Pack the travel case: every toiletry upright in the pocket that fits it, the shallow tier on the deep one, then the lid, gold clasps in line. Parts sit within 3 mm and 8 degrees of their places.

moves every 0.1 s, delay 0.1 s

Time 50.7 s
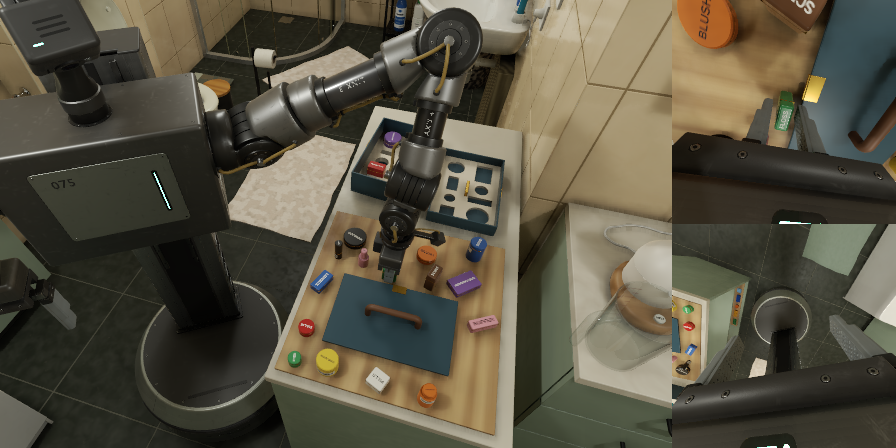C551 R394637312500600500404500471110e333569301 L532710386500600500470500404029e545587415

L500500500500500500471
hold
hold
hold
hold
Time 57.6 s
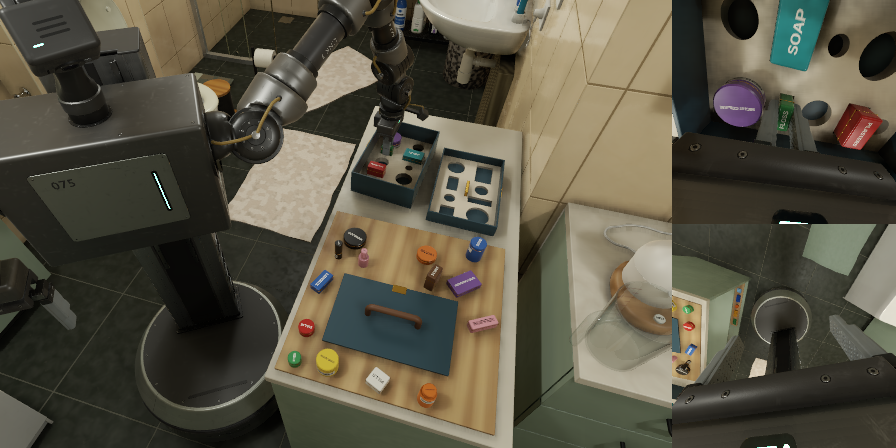C551 R394637312500600500404500471110e333569301 L537710494501600501462501407015e514583474

L500500500500500500506
hold
hold
L500500500
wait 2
L500498500
L500494500
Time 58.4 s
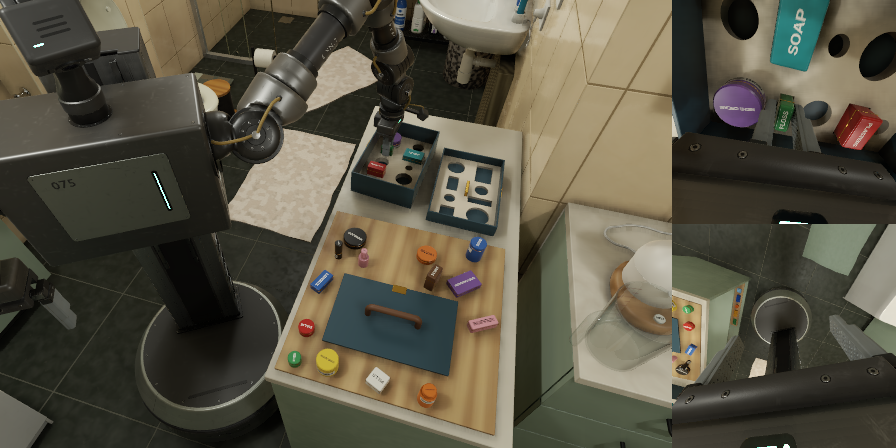C551 R394637312500600500404500471110e333569301 L537710494501600500462501407021e514584474

L500487500
L500480500
L500474500
L500471501
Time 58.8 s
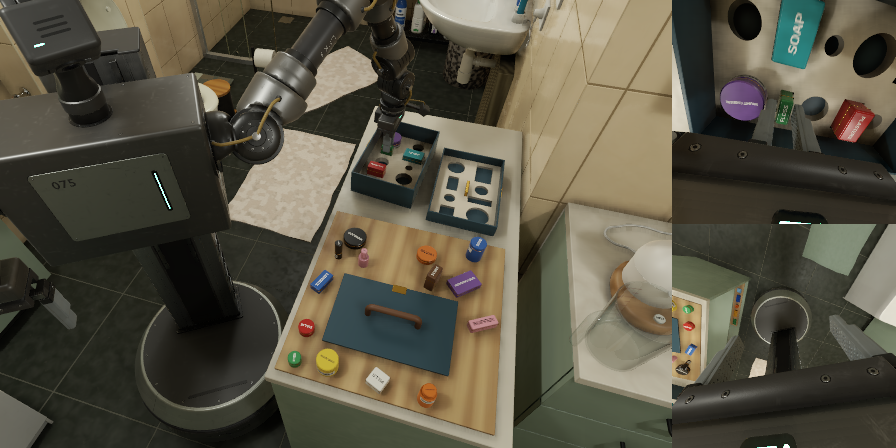C551 R394637312500600500404500471110e333569301 L538706494501600501462501408021e513580472

L500473500
L499477499
L501484497
L504491495
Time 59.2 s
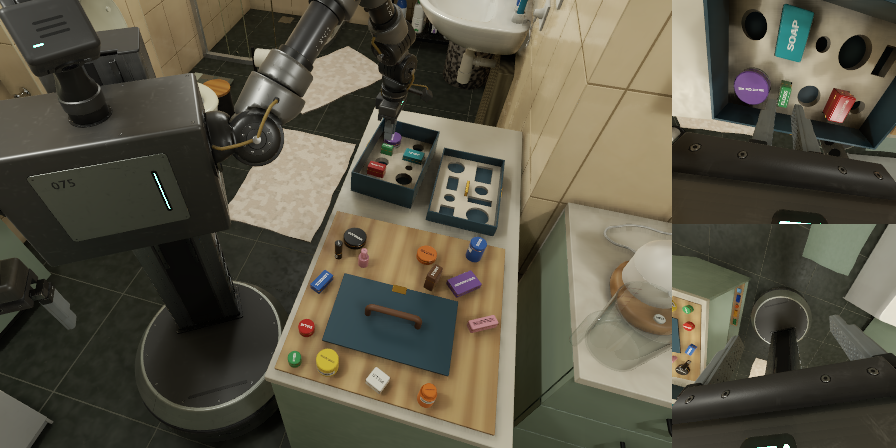C551 R394637312500600500404500471110e333569301 L537695494501600501462501408021e509572468

L509497489
L515500482500500500538
L521501473
L524500464
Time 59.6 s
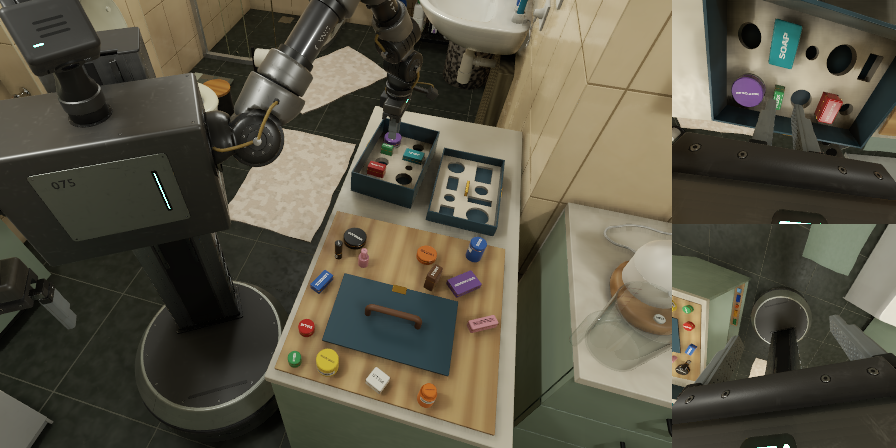C551 R394637312500600500404500471110e333569301 L541692489501600501462501408021e510570465

L524499458
L522499455
L522500454
L523500452
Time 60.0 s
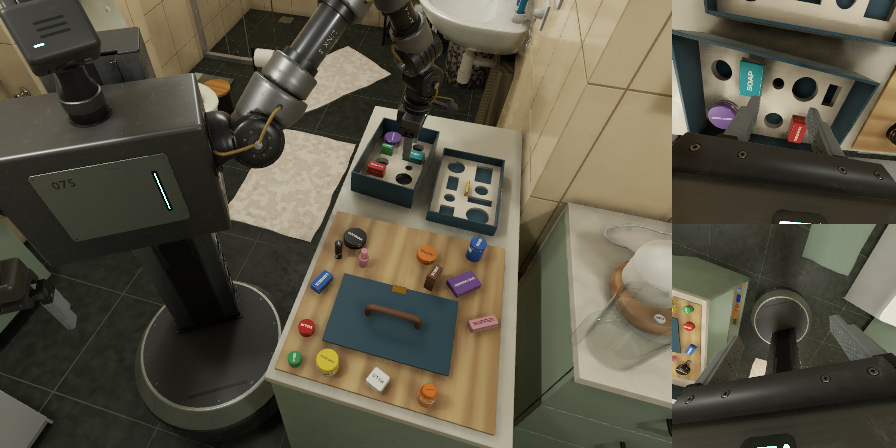C551 R394637312500600500404500471110e333569301 L550692475501600501462501408059e517569456

L520501451
L516501450
L513501450
L511501449
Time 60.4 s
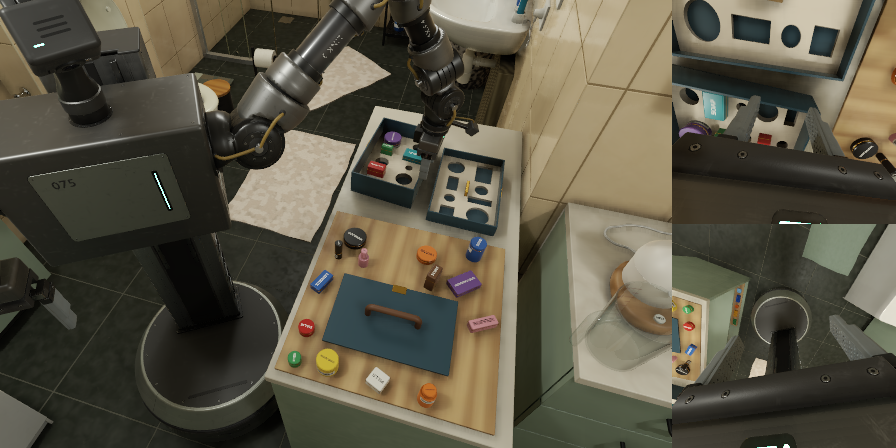C551 R394637312500600500404500471110e333569301 L558692455501600501462501407059e523569447

L508499449
L505497449
L503499449
L501501448
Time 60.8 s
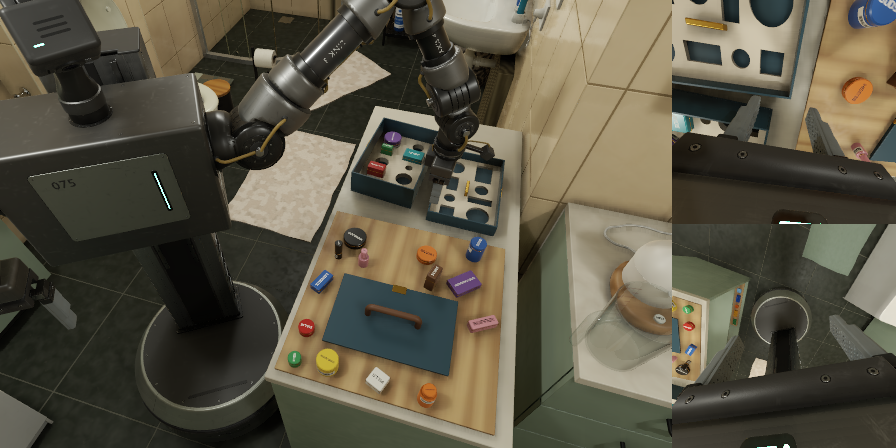C551 R394637312500600500404500471110e333569301 L563692432501600501462501408059e527569439

L497501448
L494499448
L491498448
L488497448
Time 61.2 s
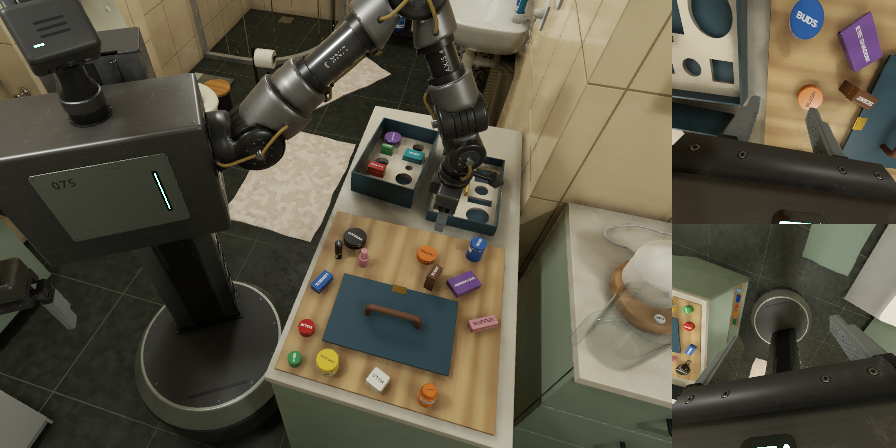C551 R394637312500600500404500471110e333569301 L562692410501600501462501407059e531570429

L485498447
L482499448e505501469
L479500451e503500467
L477500452e505504474
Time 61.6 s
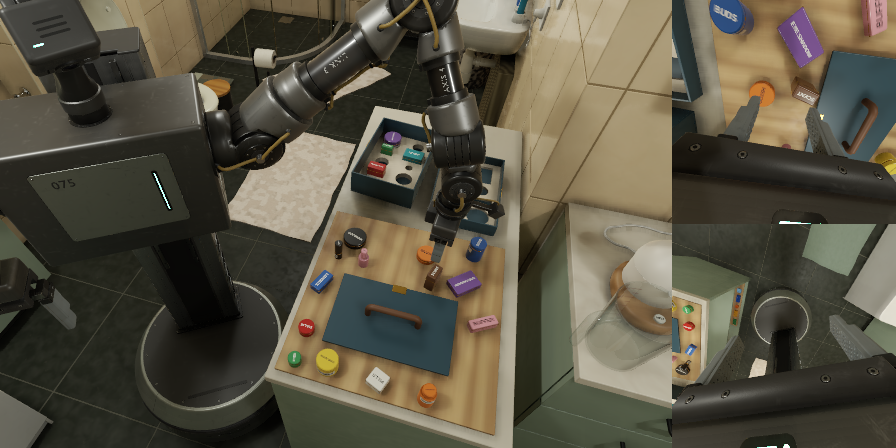C551 R394637312500600500404500471110e333569301 L558692391501600501462501407059e534570418

L474500453e507508478
L472501455499501501500e505508475
L470501456e505509473
L469500457e503508471
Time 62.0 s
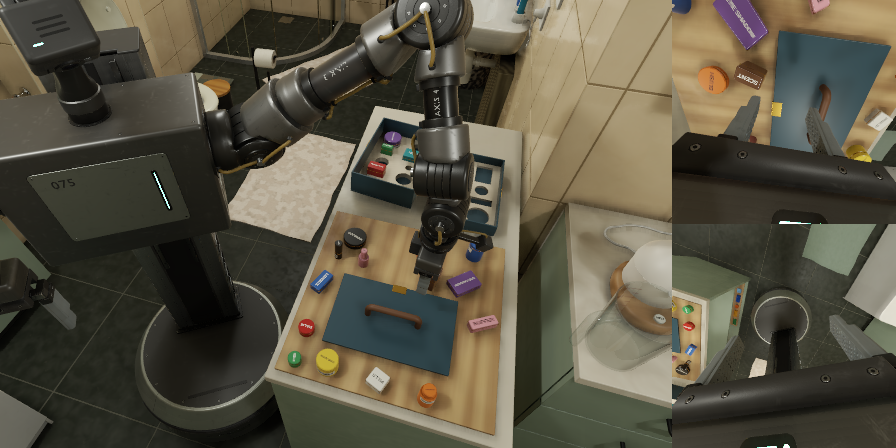C551 R394637312500600500404500471110e333569301 L548692371501600501462501408059e536572406

L466500460e503509471
L464501463e502511471
L460501466e503515472
L457501468e500513469
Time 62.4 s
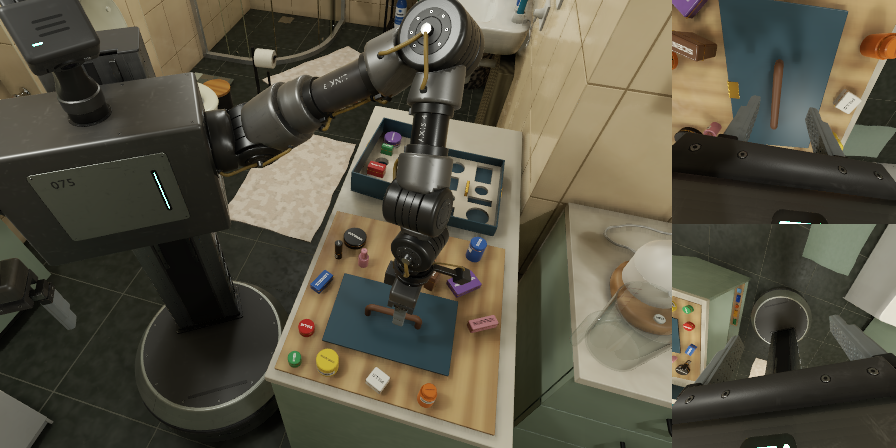C551 R394637312500600500404500471110e333569300 L534692353500600501461501408059e537576394

L454500472e497512468
L453499475e497513468
L454498479e496514469
L457498482e490507469
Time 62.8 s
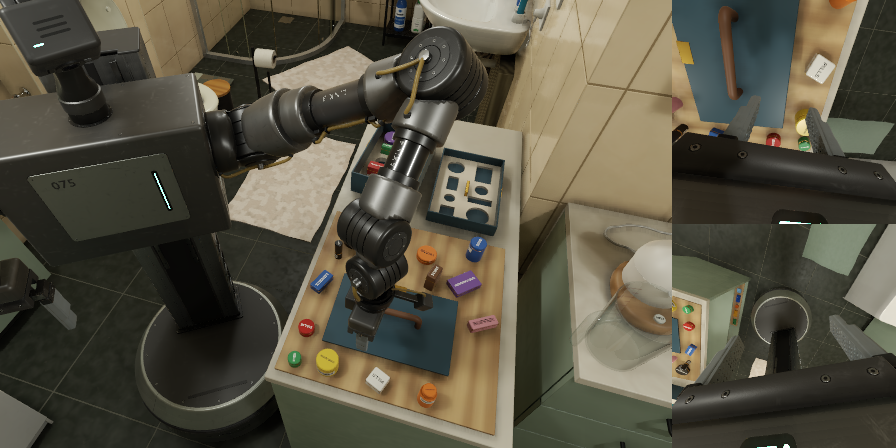C551 R394637312500600500404500471110e333569301 L514692339501600501461501408059e536581380

L465500487e490506474
L473502492e494508480
L484507496e498510485
L492513498e499511488
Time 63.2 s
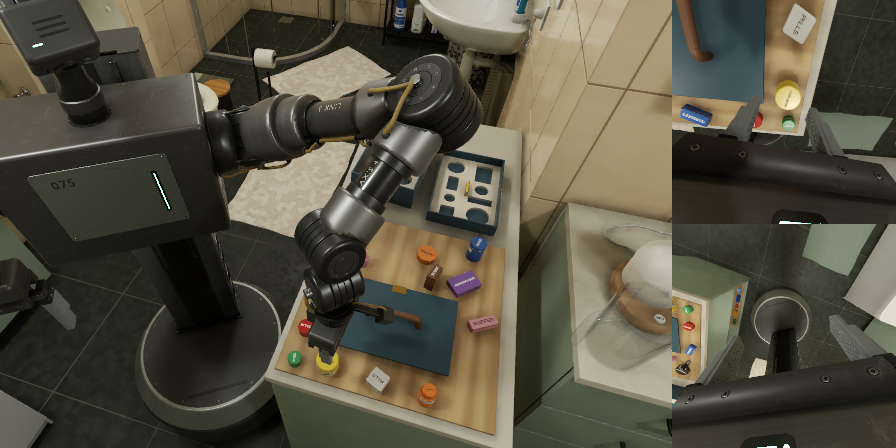C551 R394637312500600500404500471110e333569301 L499692333501600500461501408059e533584369

L497519499
L499523499
L500526499
L500527499
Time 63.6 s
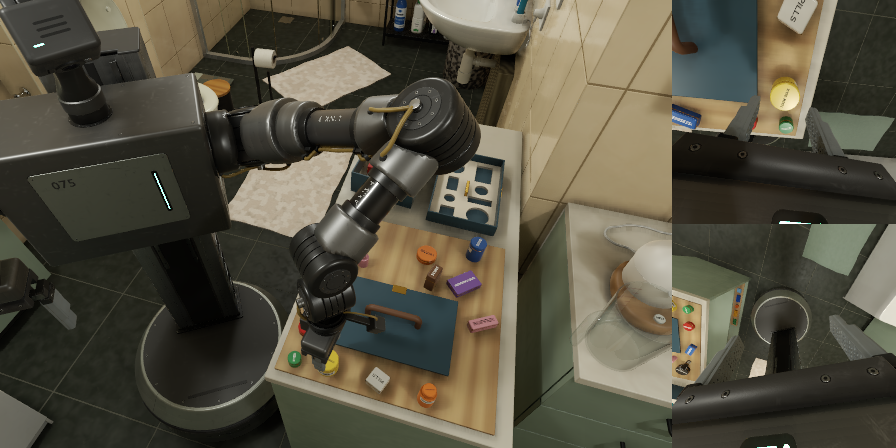C551 R394637312500600500404500471110e333569301 L497700333500600500461500408059e532590363

L500523500
L500517500
L500510500
L499505500
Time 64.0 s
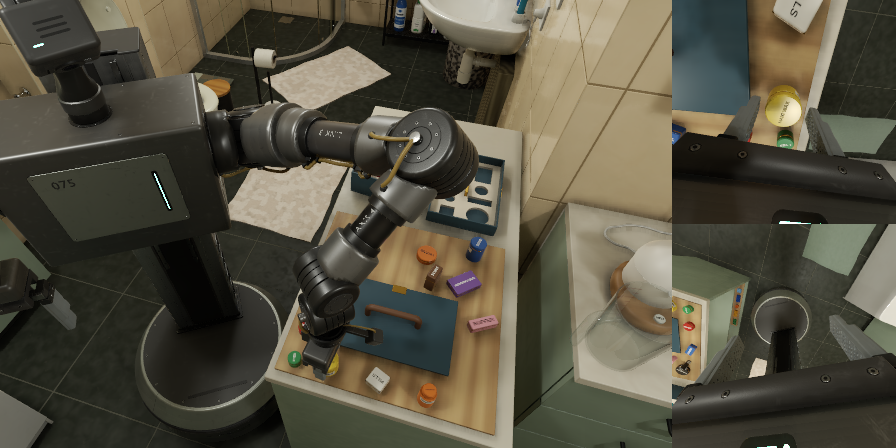C551 R394637312500600500404500471110e333569301 L497709332500600500461501408059e533597359

L499502500
hold
hold
L500500500500500500460
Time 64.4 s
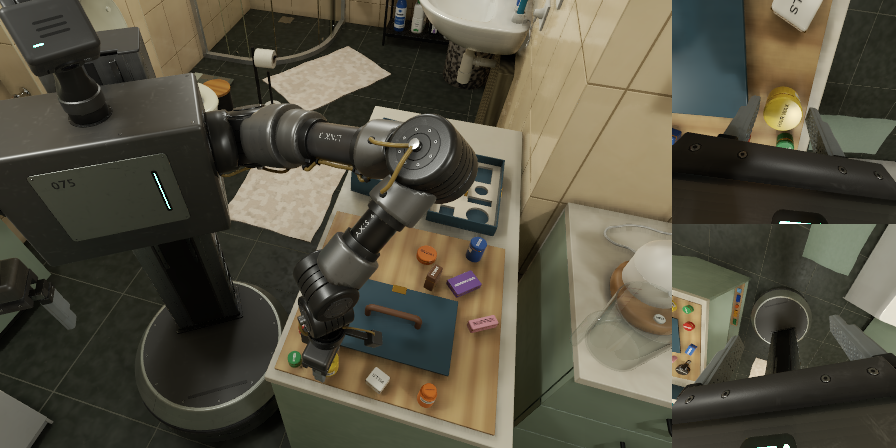C551 R394637312500600500404500471110e333569301 L496711332500600500461500408059e533598358

L500500500500500500460
L500500500500500500460
L500500500500500500490
L500500500500500500490
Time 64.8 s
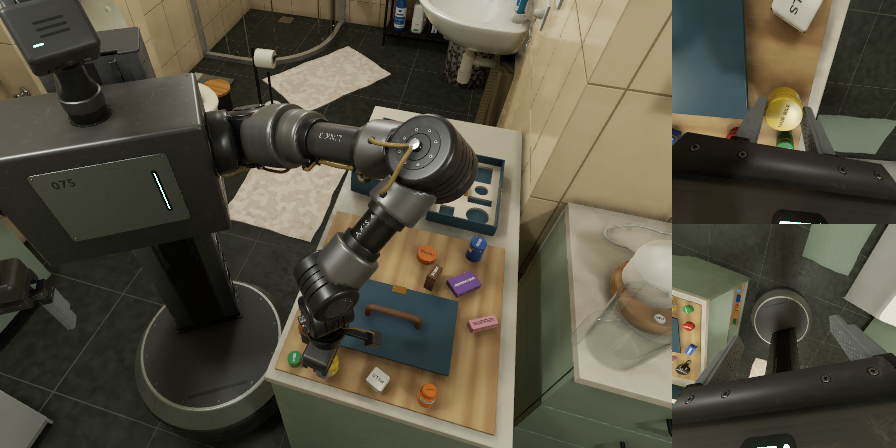C551 R394637312500600500404500471110e333569301 L496711332500600500461500408044e533598358

L500500500500500500490
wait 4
L500498501
L501495501
L501488500
L500482499
L499476499
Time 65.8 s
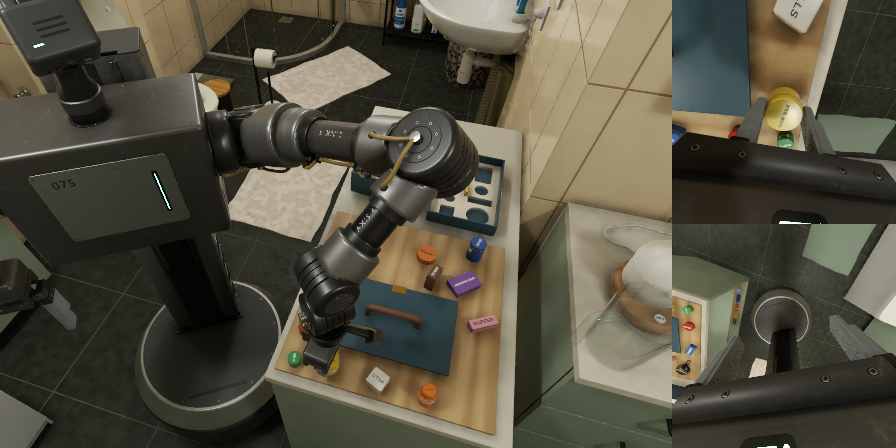C551 R394637312500600500404500471110e333569301 L497709332500600500461500408044e533596359

L500473500
L502473501
L504474502
L512476505e507489522
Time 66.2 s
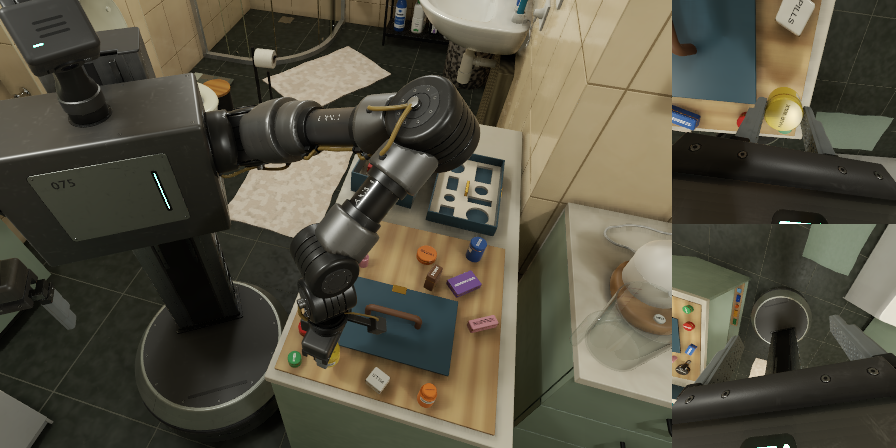C551 R394637312500600500404500471110e333569301 L497697332500600500461500408044e532588364

L522480508
L532487515
L539493520
L542497524
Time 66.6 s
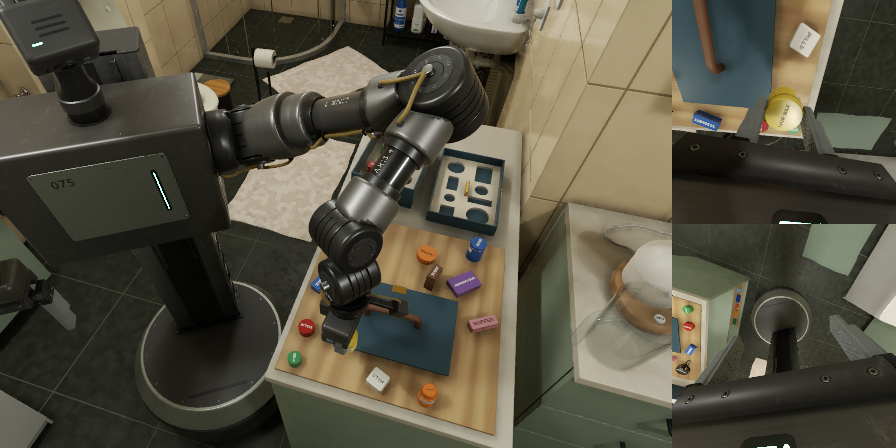C551 R394637312500600500404500471110e333569300 L507689337500600500461500408044e537585376

L543500525
L542501528
L541500530
L538499533e515523550
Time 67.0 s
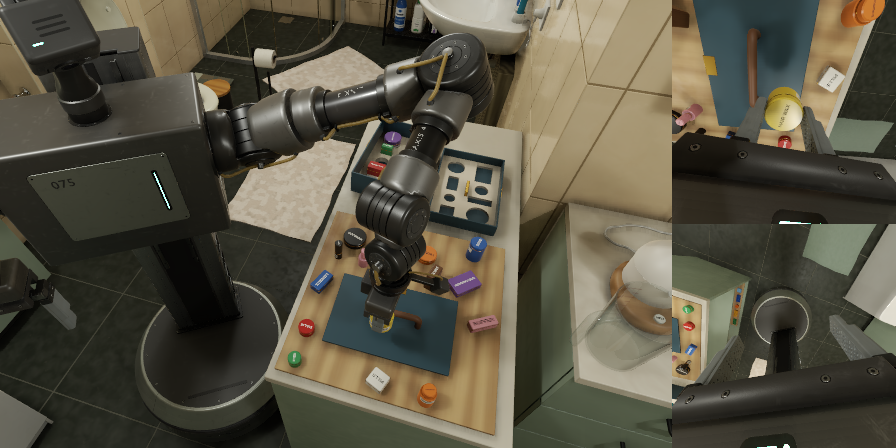C551 R394637312500600500404500471110e333569300 L525689348499600500461500408044e546590396

L536498536e511521550
L534499539e504513549
L533499541e498505548
L530500544e492496546
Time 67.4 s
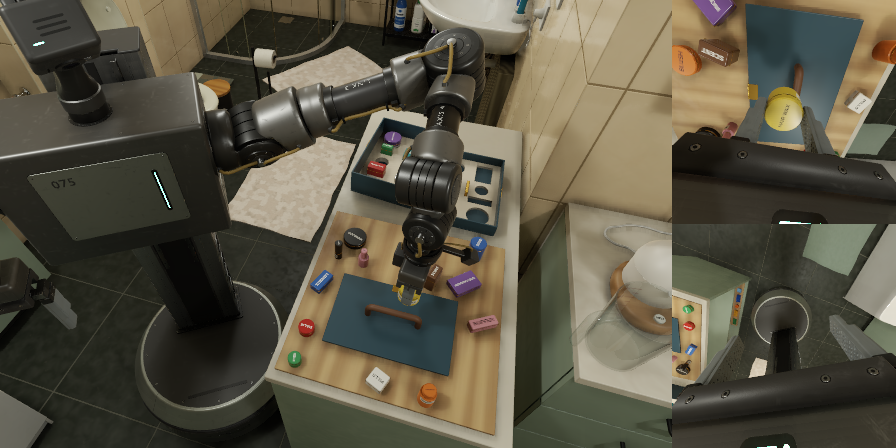C551 R394637312500600500404500471110e333569300 L540689363499600500461499408044e550598417

L528500545e487487542
L526500548e484484540
L524500548e482484538
L521500550
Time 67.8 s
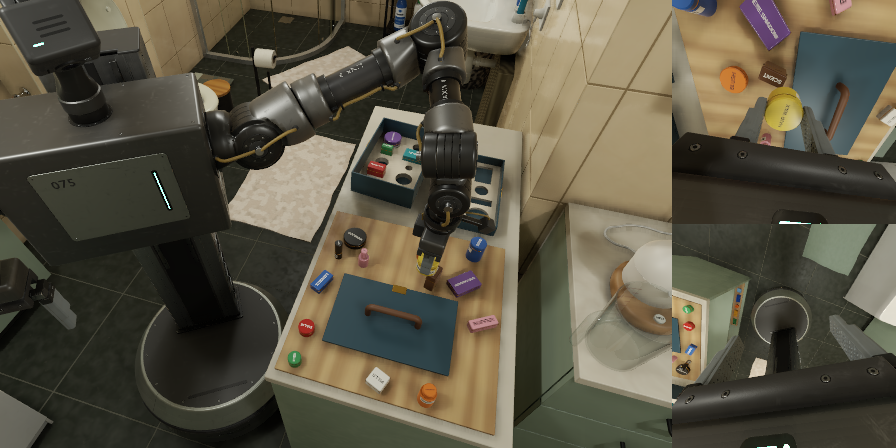C551 R394637312500600500404500471110e333569301 L551689382500600500461500408044e546595436

L516501551
L512501552
L509501552
L507500552
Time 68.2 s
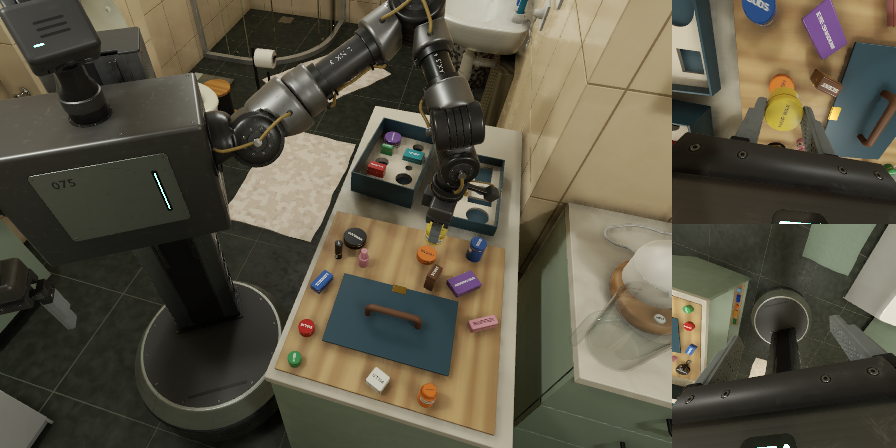C551 R394637312500600500404500471110e333569301 L557690400500600500461500408044e537588450

L505499552
L502499552
L498499551
L494497551
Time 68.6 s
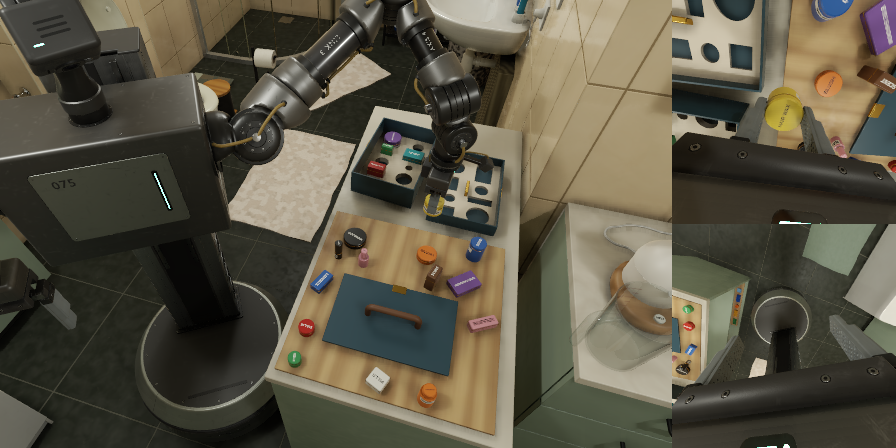C551 R394637312500600500404500471110e333569301 L559690422500600500461500408044e526583461

L491495552
L489497553
L487500552
L485502549
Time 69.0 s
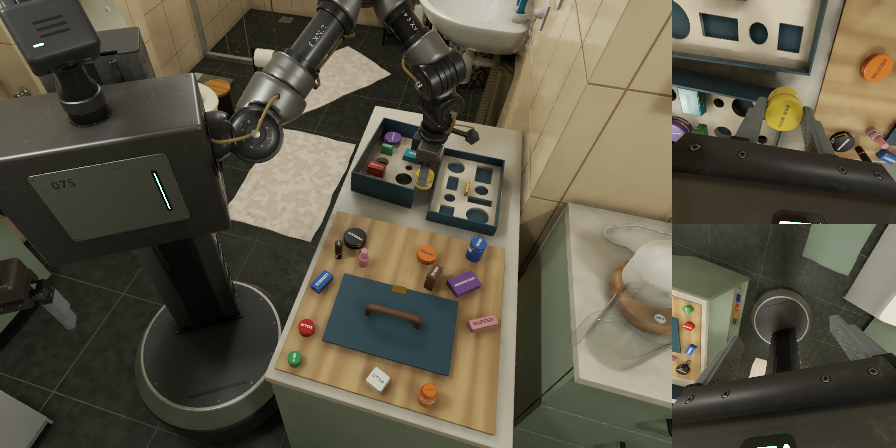C551 R394637312500600500404500471110e333569301 L555689446500600500461500408044e514580471

L484502543
L485502534
L488503526
L493506516
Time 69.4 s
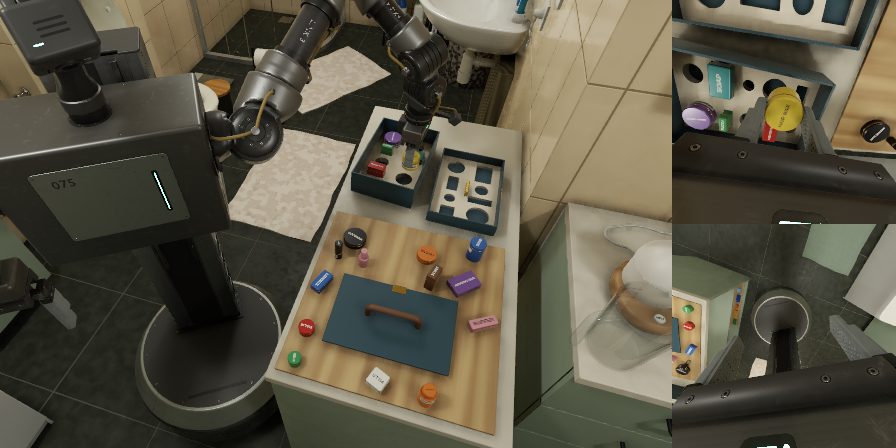C551 R394637312500600500404500471110e333569301 L548690463500600500461500408044e504579478

L496510508
L499515503
L500519501
L500520501
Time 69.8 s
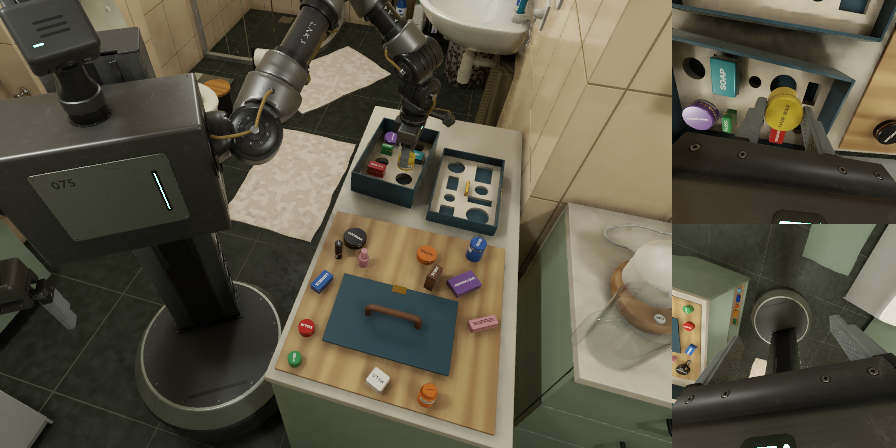C551 R394637312500600500404500471110e333569301 L547695466500600500461500408044e503581481

L501520500e508517506
L501517500
L500514500
L500509499
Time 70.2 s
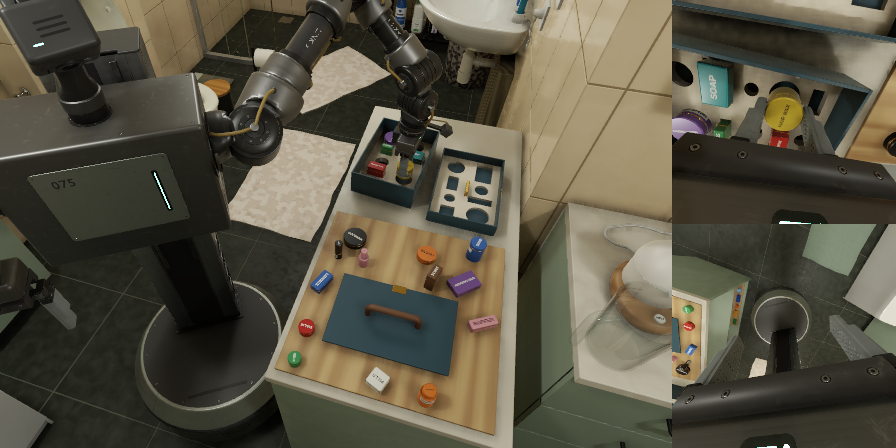C551 R394637312500600500404500471110e333569301 L547703467500600500461500408044e506588483

L500505499
hold
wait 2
L500501500
L499502501
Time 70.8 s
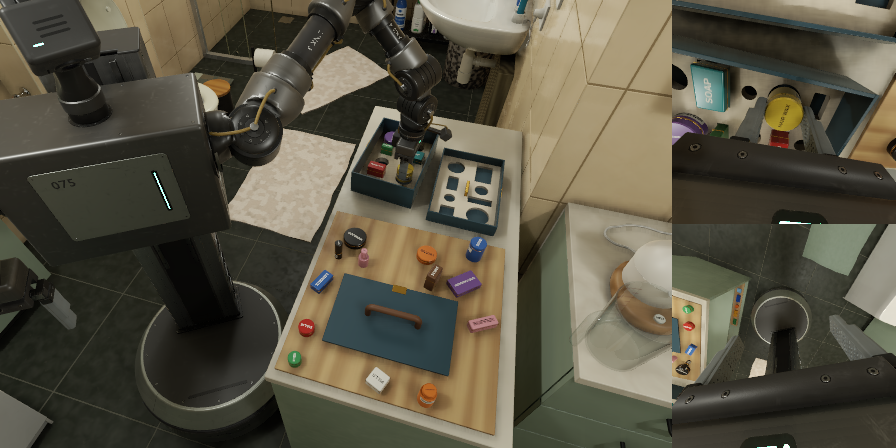C551 R394637312500600500404500471110e333569301 L547705466500600500461500408044e507590483

L499502500
L500502500
L499504500
L499507501
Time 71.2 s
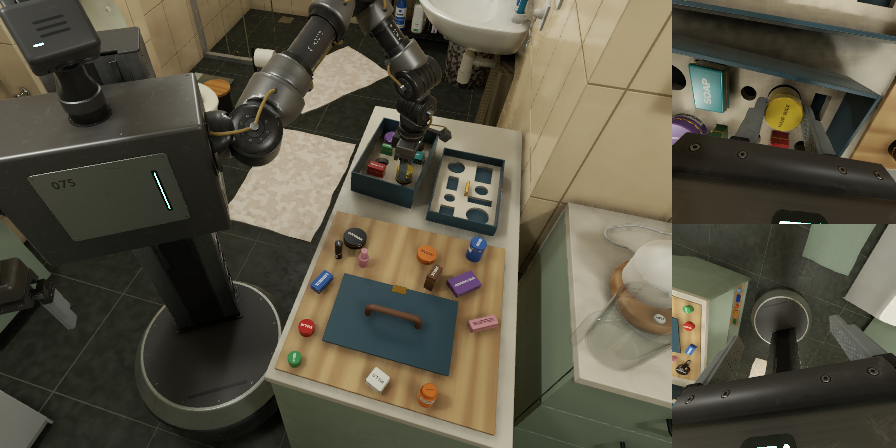C551 R394637312500600500404500471110e333569301 L547706466500600500461500408044e508590483

L500509500
L500509500
L500507500
L500504500
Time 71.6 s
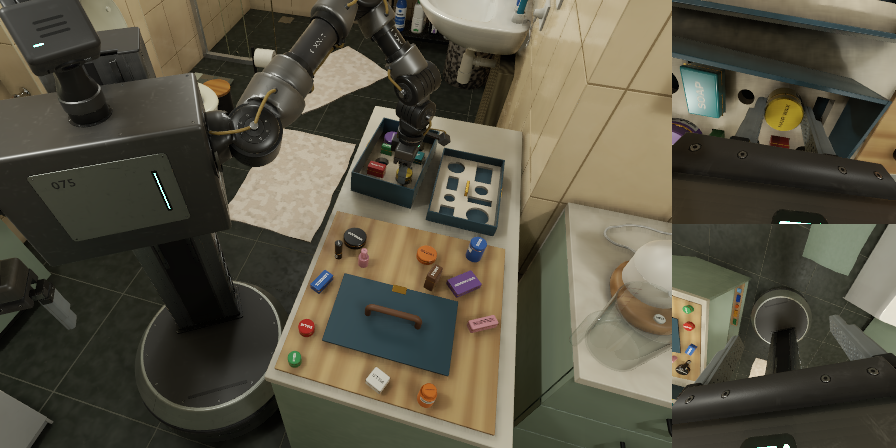C551 R394637312500600500404500471110e333569301 L547710466500600500461500408044e509593483

L500502500
hold
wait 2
L500500500500500500514
L500500500500500500506
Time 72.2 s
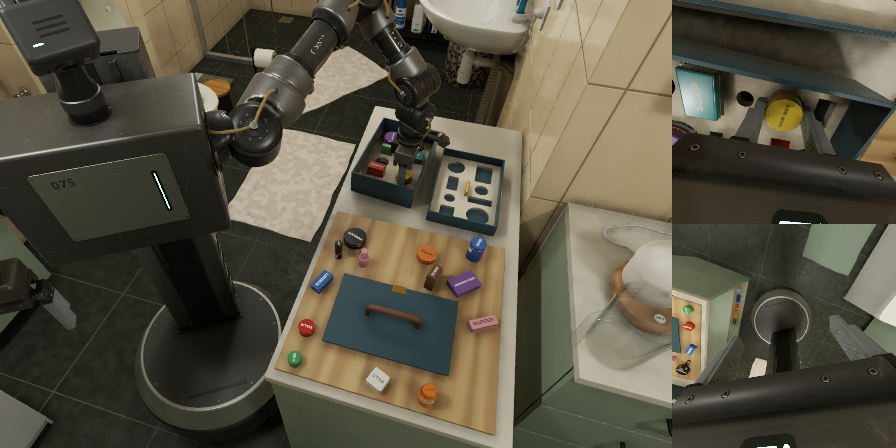C551 R394637312500600500404500471110e333569301 L547711466500600500461500408044e510594484

hold
hold
L500500500
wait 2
L500499500
L499496500
